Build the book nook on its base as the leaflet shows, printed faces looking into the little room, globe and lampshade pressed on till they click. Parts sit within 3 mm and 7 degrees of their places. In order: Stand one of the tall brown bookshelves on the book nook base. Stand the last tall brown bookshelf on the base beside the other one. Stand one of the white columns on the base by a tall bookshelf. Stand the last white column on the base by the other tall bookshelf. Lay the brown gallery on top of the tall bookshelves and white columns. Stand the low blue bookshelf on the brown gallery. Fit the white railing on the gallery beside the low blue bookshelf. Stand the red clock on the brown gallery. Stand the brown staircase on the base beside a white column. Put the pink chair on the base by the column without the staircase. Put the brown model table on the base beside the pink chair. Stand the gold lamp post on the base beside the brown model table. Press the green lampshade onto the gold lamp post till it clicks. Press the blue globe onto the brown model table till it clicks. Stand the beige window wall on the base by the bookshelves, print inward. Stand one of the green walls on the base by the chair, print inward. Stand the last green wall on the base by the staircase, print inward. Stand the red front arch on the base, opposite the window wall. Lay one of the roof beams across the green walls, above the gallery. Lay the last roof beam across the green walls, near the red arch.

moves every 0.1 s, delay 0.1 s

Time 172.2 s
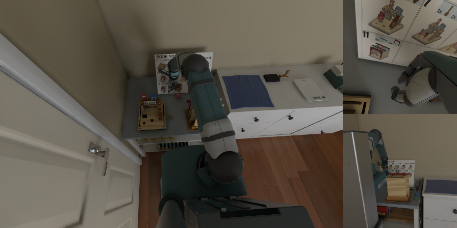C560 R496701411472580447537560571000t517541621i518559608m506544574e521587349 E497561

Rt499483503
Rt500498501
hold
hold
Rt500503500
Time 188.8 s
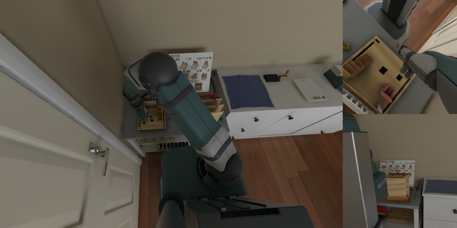C560 R456688362498583556512556418000t563597578i523584608m505587613e492561317 E497561

Rt500499501i499485491m500484491
hold
Ri499487493m500486492
Ri500497498m500497498
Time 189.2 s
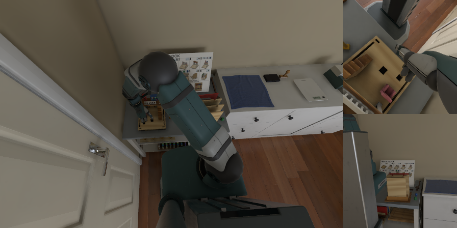C560 R456688362498583556512556418000t564596580i522571600m505573605e492561317 E497561

Rt499501500i500497498m500497497
Rt501500500i500499499m500499499
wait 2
Rt503493504
Rt501495503
Rt506491504
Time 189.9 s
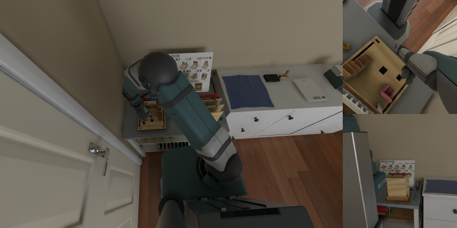C560 R456688362497583556512556418000t565595581i522566596m505568601e492561317 E497561

Rt521478505
Rt521478505
Rt520477503
Rt513478502
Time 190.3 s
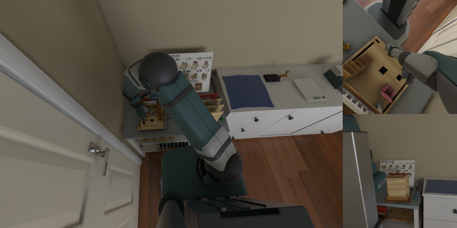C560 R456688362497583556512556418000t582576587i522566596m505568601e492561317 E497561

Rt509480504
Rt506480504
Rt506479502
Rt503476504
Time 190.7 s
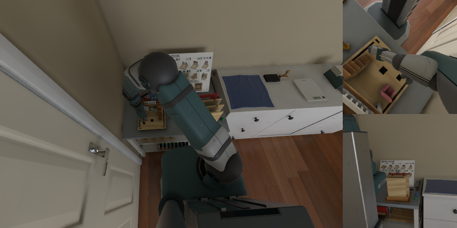C560 R456688362497583556512556418000t595551591i522566596m505568601e492561317 E497561

Rt500478505
R502499501500501500500t498479505
R513495504500505500500t496479504
R527490509501510500500t494479504
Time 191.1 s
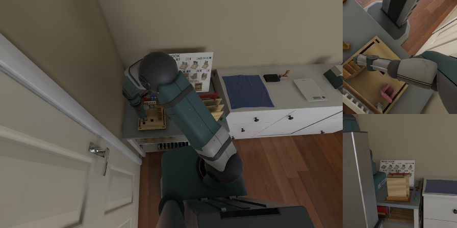C560 R456687362498583556512556418027t597525596i522566596m505568601e492561317 E497561

R541485514501516500500t494481503
R549481516501520500500t495482501
R552480517501522500500t494485501
R553481518501523500500t492489503
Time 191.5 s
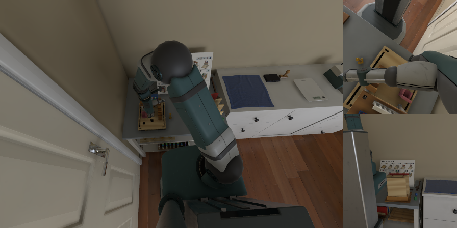C560 R473681367510582556493557418050t590501600i522566596m505568601e502554318 E497561

R554483520501524500500t490493506
R554486521501526500500t489496507
R554490522501528500500t487497508
R554493523502529500500t488498507
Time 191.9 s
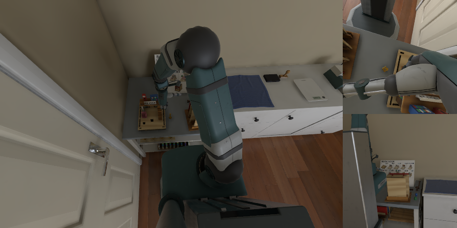C560 R497674376530581550464558427062t579490605i522566596m505568601e516548320 E497561

R554495524503529501500t488498506
R555496525503530501500t488499505
R555497525502529501500t489499505
R556497525502529500500t488499505
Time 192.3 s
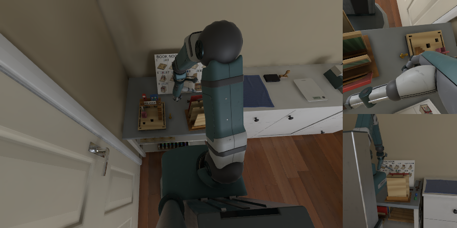C560 R522671386548580535436560452064t564487614i522566596m505568601e528548325 E497561

R556497525503528501500t487499504
R556498525503528501500t487499504
R556498525503527501500t486500503
R557499526503527500500t483500503
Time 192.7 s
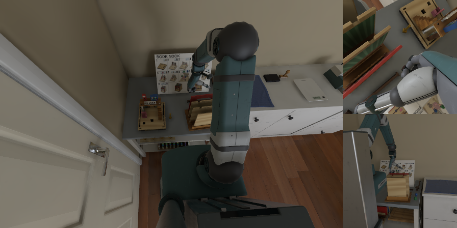C560 R547670396559580514422561486065t548486619i522566596m505568601e540552331 E497561

R558500525503526500500t484500503
R558502524503525500500t481501502
R556508523503523500500t483501501
R553518520503520500500t487502501
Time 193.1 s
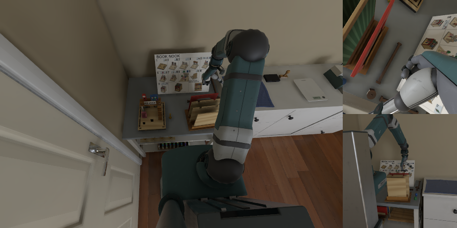C560 R573670406560580493422560520065t528486622i522566596m505568601e552560337 E497561

R543535512504515500500
R531549504506510499500
R516555496507505498500t499500500
R504553490507501498500
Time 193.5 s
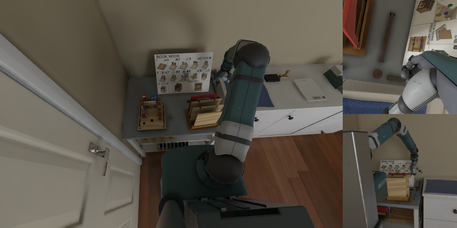C560 R592684411557580482430558542063t516488623i522566596m505568601e563574343 E497561

R494543487506498498500
R488530487505495498500
R490516491
hold
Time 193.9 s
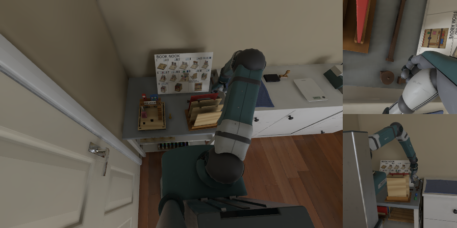C560 R591703407559580489431557546064t515488623i522566596m505568602e564579345 E497561

hold
hold
hold
Rt499509501
Rt498514502
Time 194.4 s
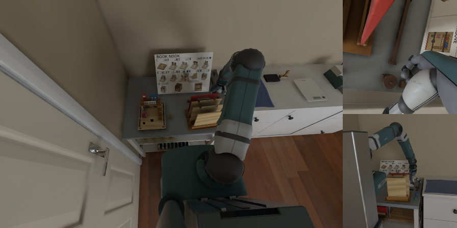C560 R590704406559580491431557545064t515488623i522566596m505568602e564579345 E497561

Rt498519502
Rt500519501
Rt501517500
Rt502513499
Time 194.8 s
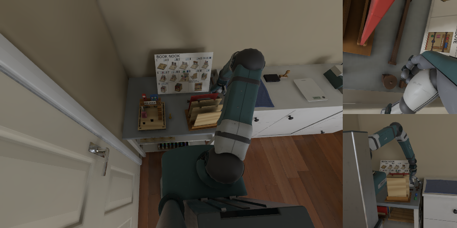C560 R590704406559580491431557545045t514507625i522566596m505568602e564579345 E497561

hold
hold
hold
R501512499500502500500
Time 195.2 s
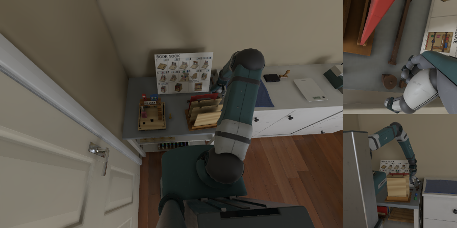C560 R590704406559580491431557545032t515519625i522566596m505568602e564579345 E497561

R502523499500503501500
R502523500500503500500
R501517499501501500500
R501511498
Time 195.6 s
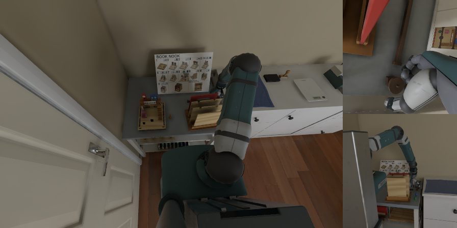C560 R591713406559580489432556548032t515519624i522566596m505568602e565585347 E497561

R502506498500500500500
hold
R501501500
hold
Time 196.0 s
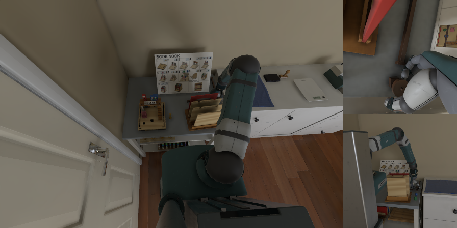C560 R591715405559580489432556548032t515519624i522566596m505568602e565587348 E497561

hold
Rt500507500
Rt498507500
Rt498508500
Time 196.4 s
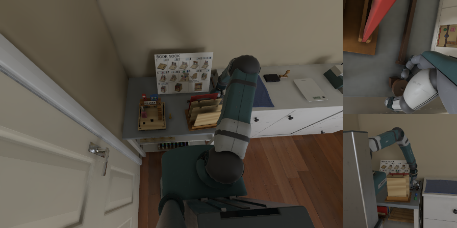C560 R591715405559580489432556548029t515522625i522566596m505568602e565587348 E497561

Rt499508499
Rt500508499
Rt501509499
Rt501510498
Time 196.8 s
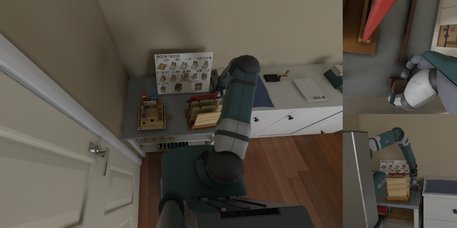C560 R591715405559580489432556548023t514529624i522566596m505568602e565587348 E497561

Rt500510498
R500500500t500510498
Rt500510498
Rt501509498
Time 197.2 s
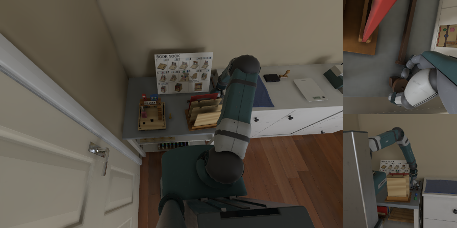C560 R591715405559580489432556548022t513531624i522567596m505568602e565587348 E497561

hold
R500500500
R500496500
R500492500
R500489500
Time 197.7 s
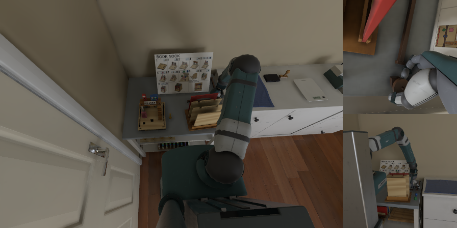C560 R591714405559580489432556548022t513531625i522567596m505568602e565586348 E497561

R500489500
R500492500
hold
hold
